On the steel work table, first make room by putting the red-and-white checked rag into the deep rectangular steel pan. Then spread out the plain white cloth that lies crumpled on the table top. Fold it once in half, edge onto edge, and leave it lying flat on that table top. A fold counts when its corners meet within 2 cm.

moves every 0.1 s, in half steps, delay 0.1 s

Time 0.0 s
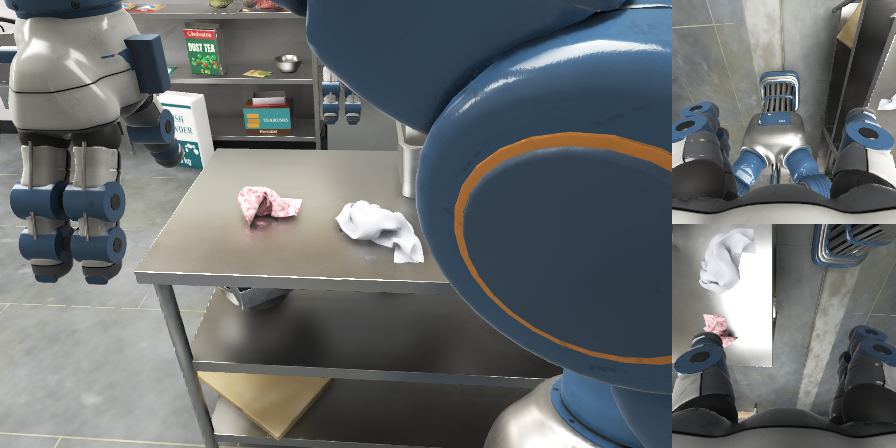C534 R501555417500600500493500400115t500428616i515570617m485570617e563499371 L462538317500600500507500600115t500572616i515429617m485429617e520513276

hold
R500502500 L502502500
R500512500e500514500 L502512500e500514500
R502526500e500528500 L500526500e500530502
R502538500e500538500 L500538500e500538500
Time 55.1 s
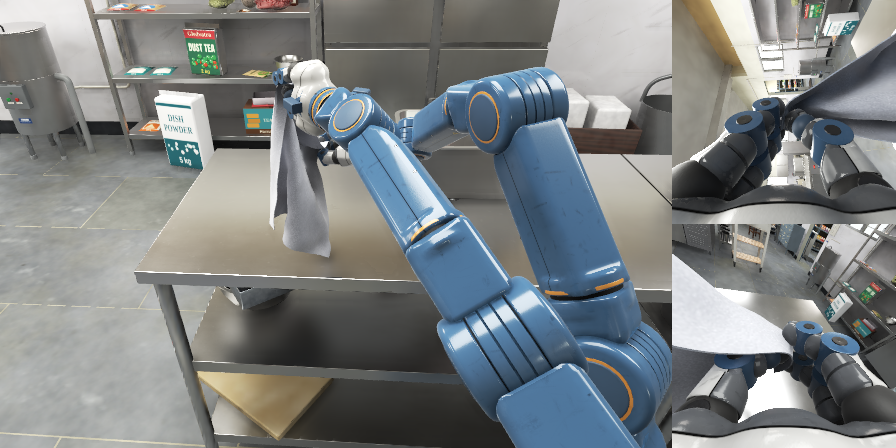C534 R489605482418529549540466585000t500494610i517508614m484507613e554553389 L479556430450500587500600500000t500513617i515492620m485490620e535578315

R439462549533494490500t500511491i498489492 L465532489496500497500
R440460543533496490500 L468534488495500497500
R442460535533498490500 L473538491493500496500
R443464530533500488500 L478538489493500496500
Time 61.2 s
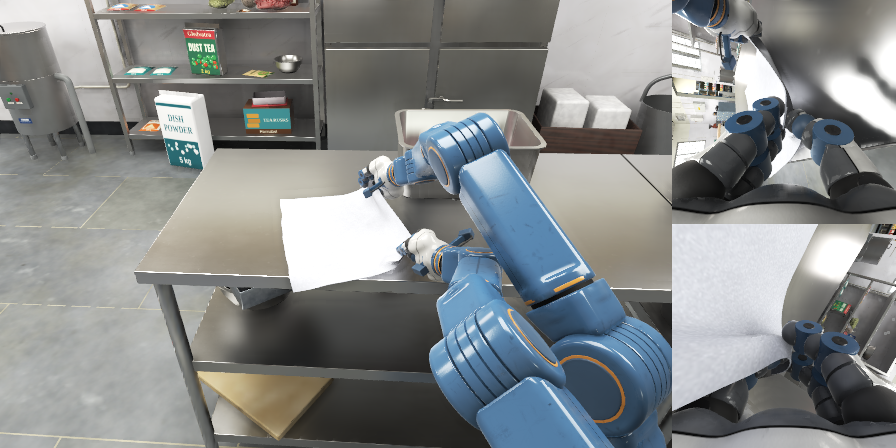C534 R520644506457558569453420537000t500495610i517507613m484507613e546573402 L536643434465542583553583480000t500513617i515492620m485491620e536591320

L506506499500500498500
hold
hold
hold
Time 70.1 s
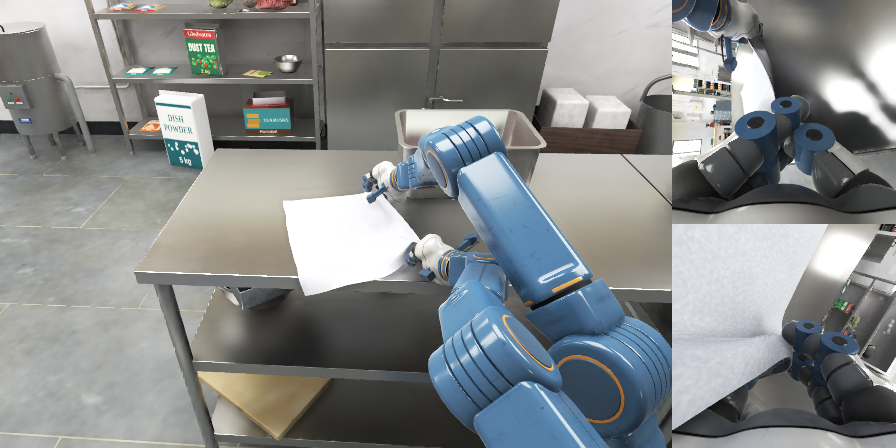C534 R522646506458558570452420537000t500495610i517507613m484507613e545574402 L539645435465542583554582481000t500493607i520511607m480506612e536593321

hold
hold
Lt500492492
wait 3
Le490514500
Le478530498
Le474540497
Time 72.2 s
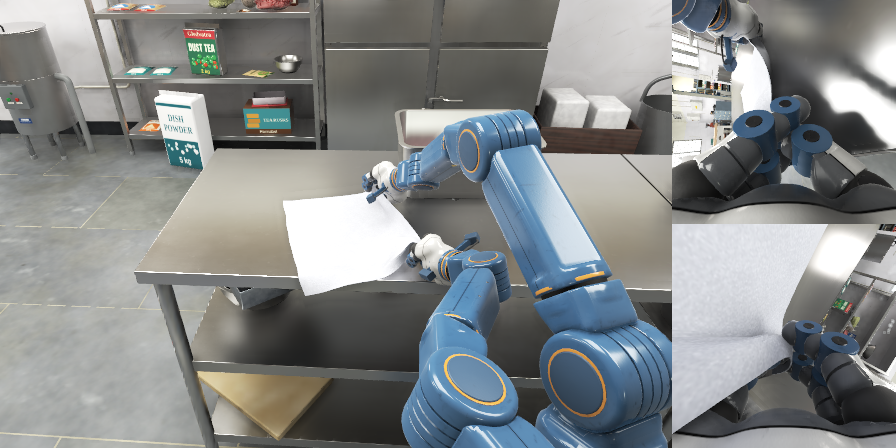C534 R522646506458557571452420537000t500495610i517507613m484507613e558572405 L539645435465542583554582481000t500492607i520511607m479507611e529606319

Re533502509
R500496500 L500496502
R495486507502502502500 L496488509505498495500
R487476514504504501500 L493478517509498487500
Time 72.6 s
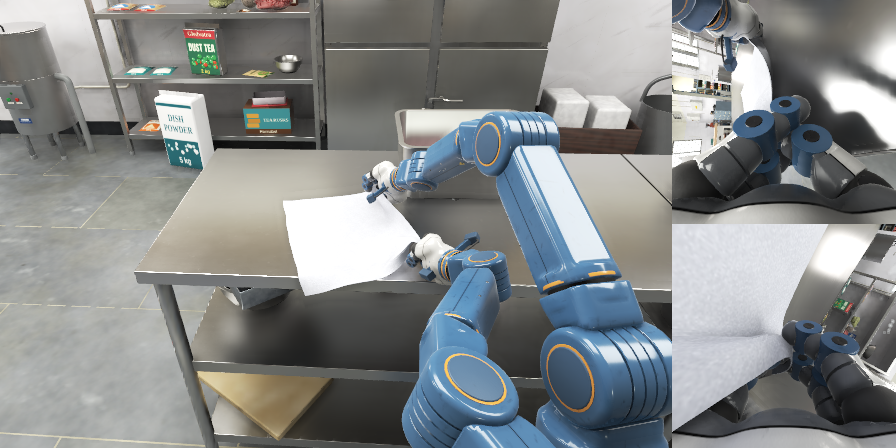C534 R522646506458558570452420537000t500495610i517507613m484507613e565572407 L539645435465542583554582481000t500492607i520511607m479507611e529606319

R486470518504506501500 L490474520509498484500
R486468518504508501500 L490470520511498484500
R486464520504508501500 L491470523511498484500
R484464519504508501500m501490493 L488468522511496484500
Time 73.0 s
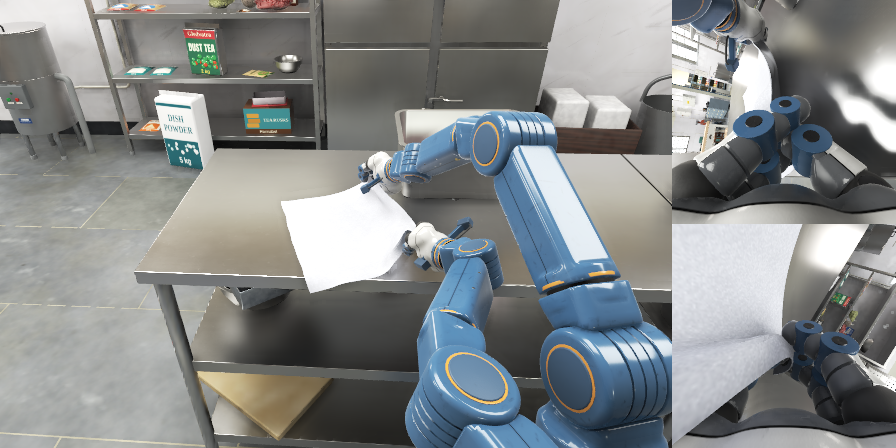C534 R519640510461555574454419537000t500495610i517507613m484507613e563572407 L537639439468540586563577488000t500492607i520511607m479507610e530606320

R486460520504506501500 L486462522510496482500
R484454519506504499500 L482456519510498482500
R488450522 L478450518509498484500e505496503
R484450519504500499500 L476450518509496484500
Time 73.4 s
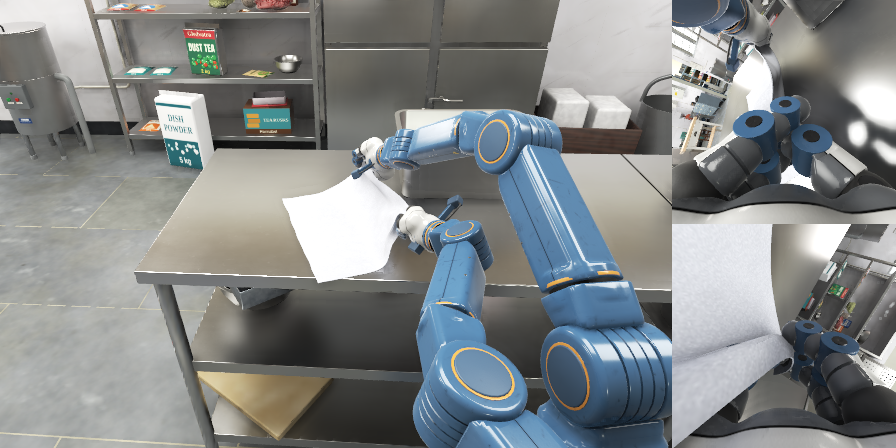C534 R515631514465552578456418536000t500495610i517507613m484507613e566573408 L533631444471537588573568495000t500492607i520511607m479507610e532605321

R488448520505500497500 L476452518509496484500
R484452517505500497500 L477452516509498484500
R483464513505500497500 L476466509508496481500
R478480506505500497500 L479482504506494481500
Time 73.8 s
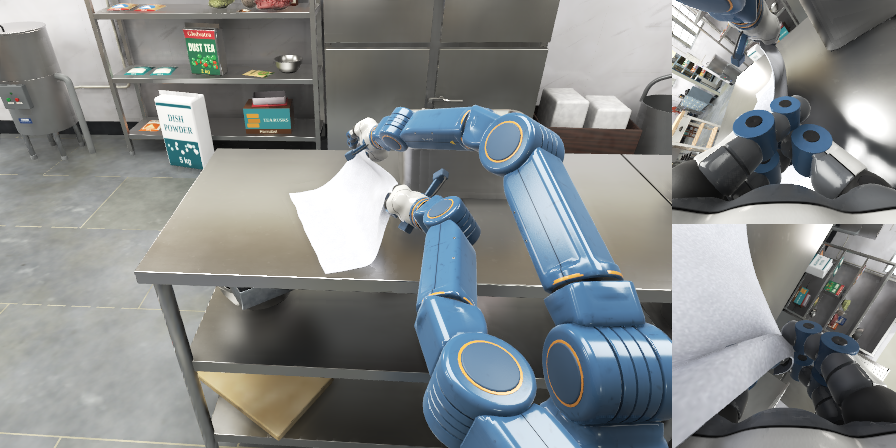C534 R512620518466551579455417533000t500495610i517507613m484507613e569576410 L528620448474535590582558502000t500492607i521511607m479507610e534603322

R476500499503498495500 L480500498505494483500
R475514493504498491500 L479514494507494483500
R473520491504498491500 L479520492505494483500
R471518490504498491500 L477520491505492483500
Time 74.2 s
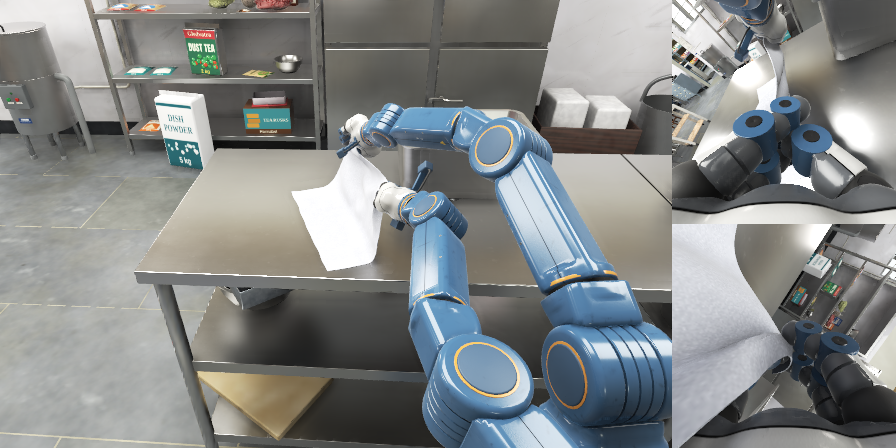C534 R507620518468550580450419531000t500495610i517507613m484507613e564578410 L523620448475534590589545508000t500492607i521512607m479507610e533604321

R475518493504496491500 L479518492505492483500
R477518493504496491500 L479518492503492482500
R479516494504496491500 L479518492502490482500
R477514493504494491500 L479516494502490482500
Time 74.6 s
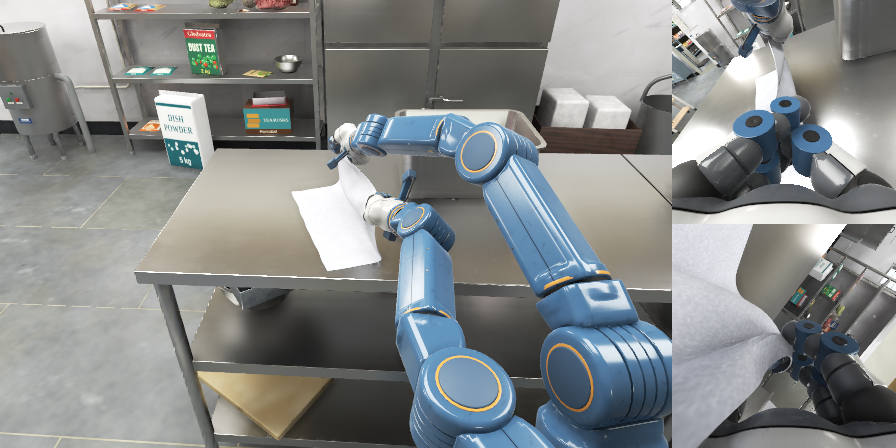C534 R501624517469550581444422527000t500495610i517507613m484507613e559579410 L518624446474535590593532515000t500492607i521512607m479507610e529608320

R479514494504494491500 L479512494502490482500
R477514493504494491500 L479512494502490482500
R477514493504492489500 L477514493503490482500
R477512493504492489500 L477514493503490484500
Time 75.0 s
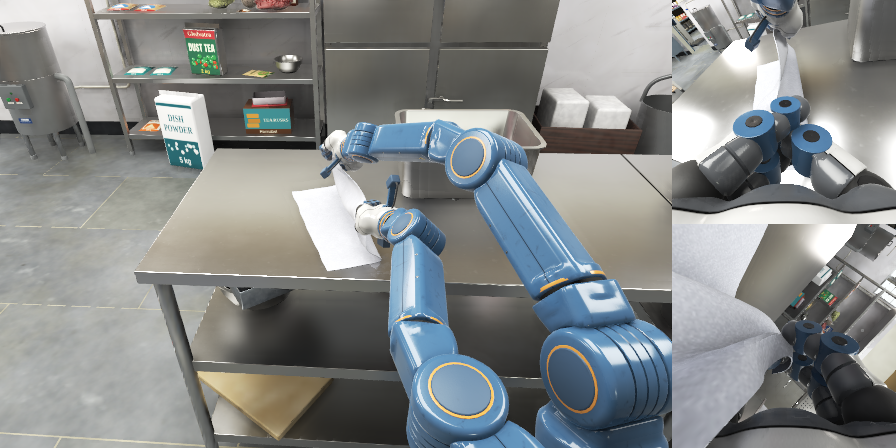C534 R496627515469550581437426522000t500495610i517507613m484507613e556582410 L513627445472537588596519523000t500492607i521512607m479507610e528609319

R479510494504494489500 L477512493501490484500
R479510494504494489500 L477510493501490484500
R479510494504494491500 L479508494501490486500
R485508495504494493500 L484508497502492488500
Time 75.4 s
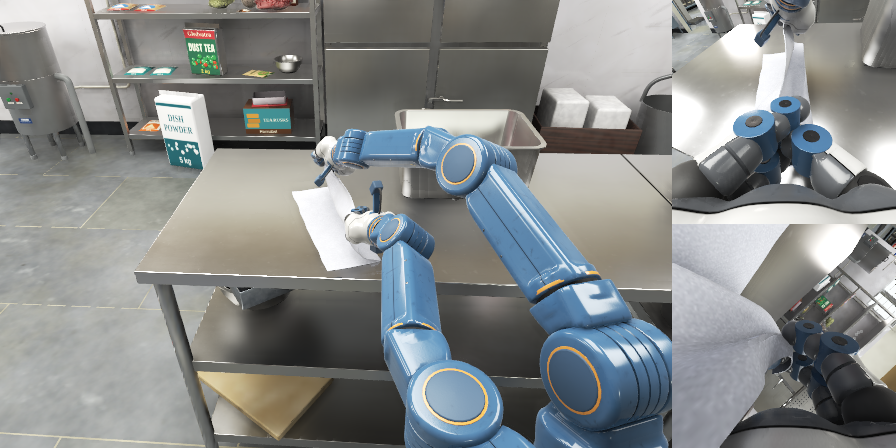C534 R491630514469550581429431516000t500495610i518507613m484507613e552584410 L508630443470540587595506530000t500492607i521512607m479507610e527611319

R492504498 L494504499501496494500
R498500500500500498500 L498500498500498498500
hold
hold
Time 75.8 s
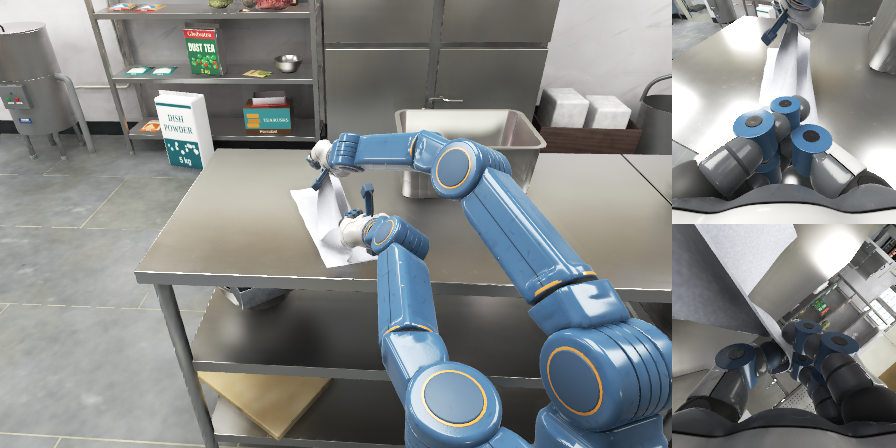C534 R489631513469550581426434513000t500495610i518507613m484507613e551585409 L506632443469541586594500534000t500492607i521512607m479507610e527612319

Lt500515509i495483512m506487508
Lt500516509
hold
R502500500 Lt500512506i495487507m505491505
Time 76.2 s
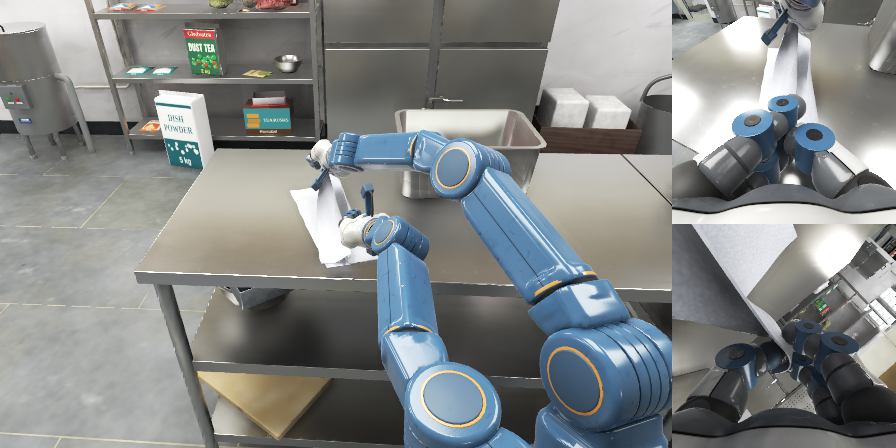C534 R489631513470550581426434513000t500495610i518507613m484507613e551585409 L506632443469541586594500534000t500497610i521506611m479503613e527612319

hold
hold
Lt500501500i497499501m503497502
Lm503496502
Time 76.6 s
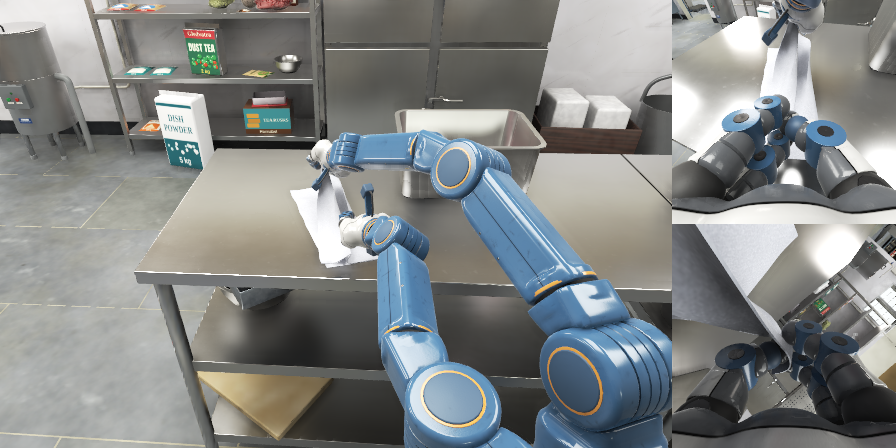C534 R489631513470550581426434513000t500495610i518507613m484507613e551585409 L506632443469541586594500534000t500506615i518495617m482499616e527612319

hold
hold
hold
hold
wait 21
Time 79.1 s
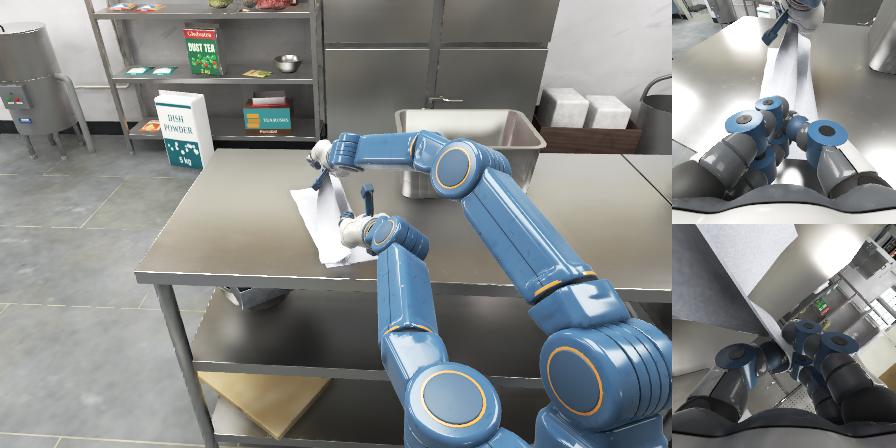C534 R489631513470550581426434513000t500495610i518507613m484507613e551585409 L506632443469541586594500534000t500506614i517495618m482498616e527612319

hold
hold
hold
hold
hold
hold
hold
hold
hold
hold
hold
hold
hold
Lm503498501
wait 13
Re498500500 L500500490502500500500m502498501e480512488
L498500477506500501500t500504502i499497502m502494503
L496500471505500503500t500516503i499485503m502482504
L495500473505500503500t500523502i499476500m502472502
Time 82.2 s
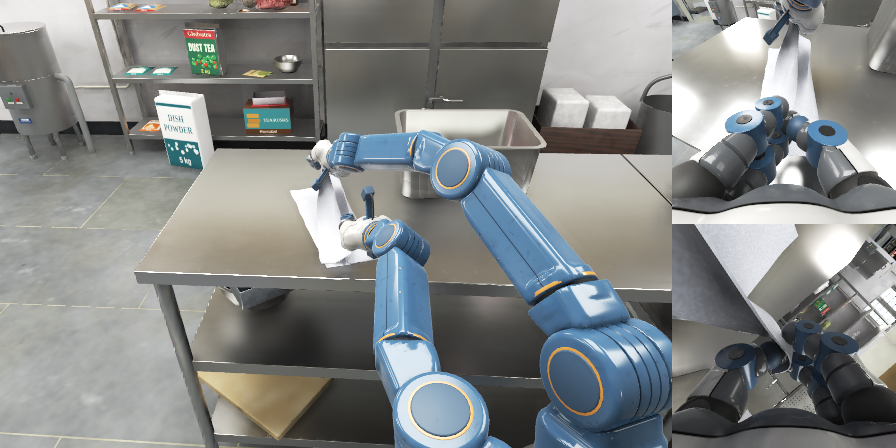C534 R489631513470550581426434513000t500495610i518507613m484507613e551585409 L506632440469539587594500534000t500507615i517495618m482498617e523614316

L497500473506500501500t500523500i499475498m502473499
L499500473506500501500t500517499i499481499e467504471
L497500473505500503500i500487499e469502469
L497502473505500503500i500493499e472504474
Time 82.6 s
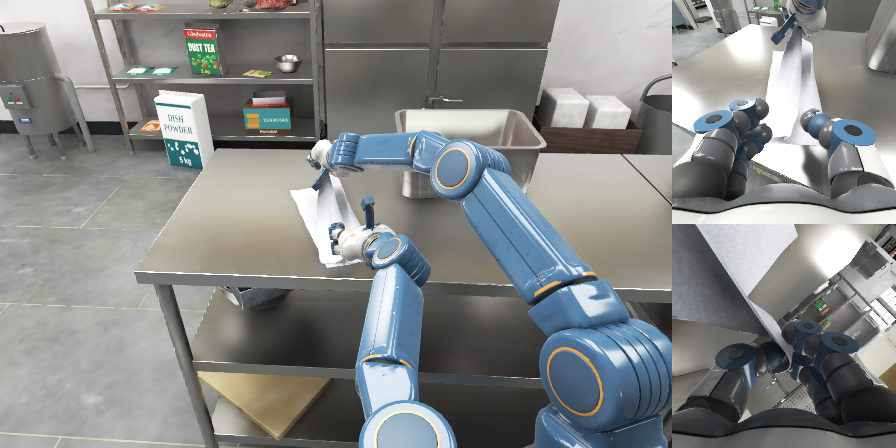C534 R489631513470550581426434513000t500495610i518507613m484507613e551586409 L505632434468534588594500534033t500530616i515474618m485474618e515616309

L497500473506500501500m500496500
L498500471506500501500
L497500473507500504500
L497500473507502504500e477506473
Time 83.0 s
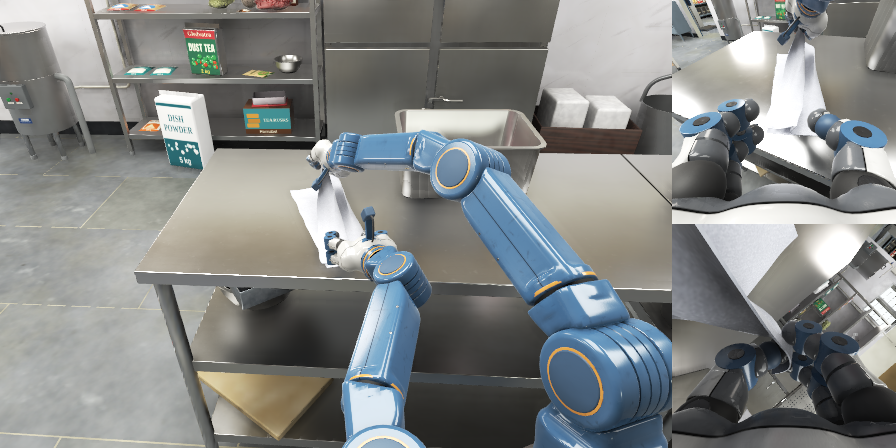C534 R489631513470550581426434513000t500495610i518507613m484507613e551585409 L504632428467530590594500534044t500534616i515468617m485468618e509618303

L497502473506500501500e479500473
L497500475504500501500e482502476
L501500486e490498488
L499500496502500500500
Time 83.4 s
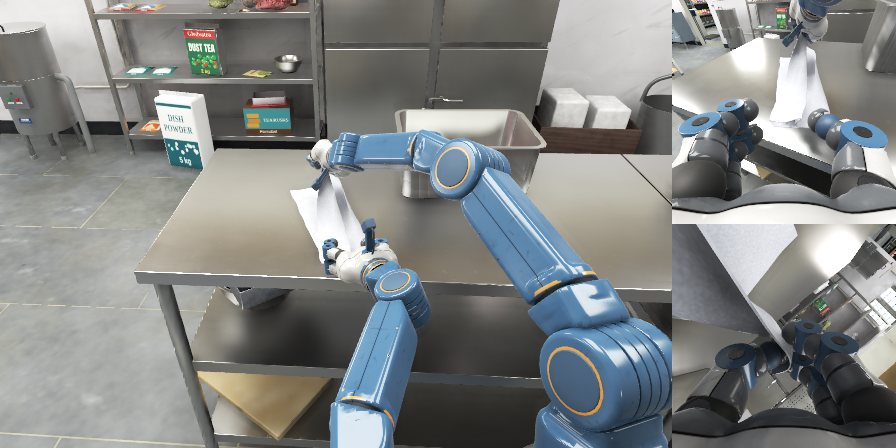C534 R489631513470550581426434513000t500495610i518507613m484507613e550585409 L504632422467525591594500534045t500534616i515467617m485467618e504619297

L502500500
hold
R500494498
R501474496501500506500 L501498494502500502500
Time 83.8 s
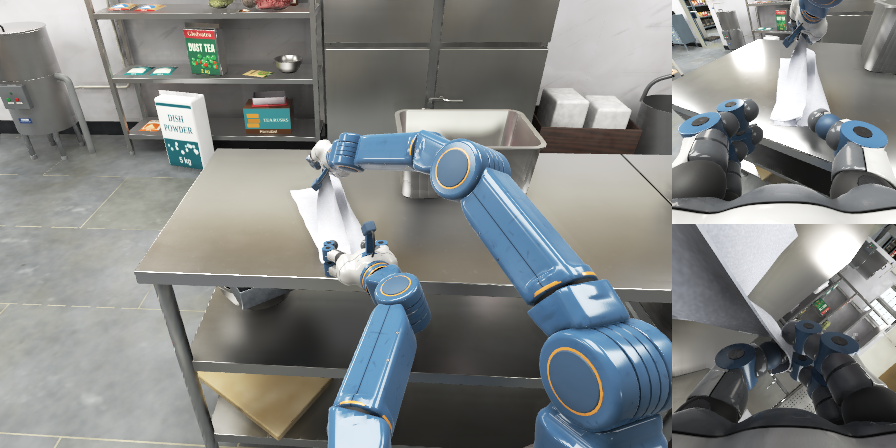C534 R489631513470550581426434513000t500495610i518507613m484507613e551585409 L504632421467524591594500534045t500534616i515467617m485467618e503619296

R500450492502502513500 L504494489504500503500
R500422488502504519500 L506492481508500502500
R497406485504504523500 L509492477510500502500e486506477
R499400485504506523500 L509492475509502504500e486500479
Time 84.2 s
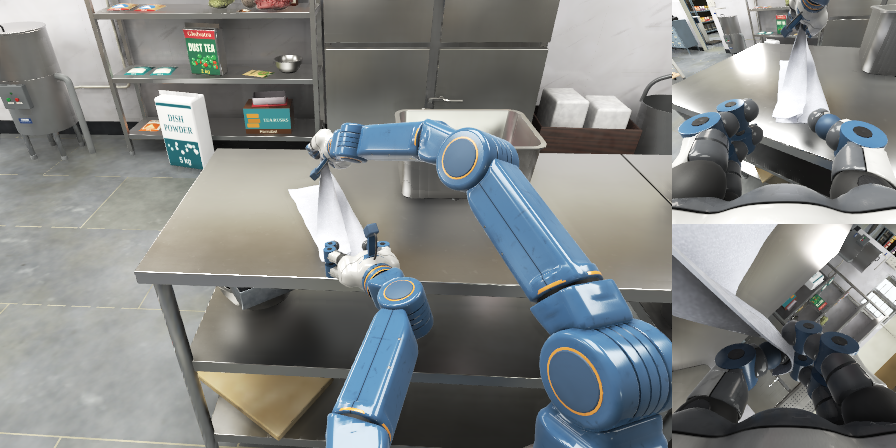C534 R489621512467546582433427514000t500495610i518507613m484507613e553578407 L504631419467521592594500534045t500534616i515467617m485467618e502621294

R499398484503506525500 L509490477509502504500e486502477
R497398483503504525500 L509492477509500504500
R499398485503504525500 L509490475509500504500
R499400485503506525500 L509490475509502504500
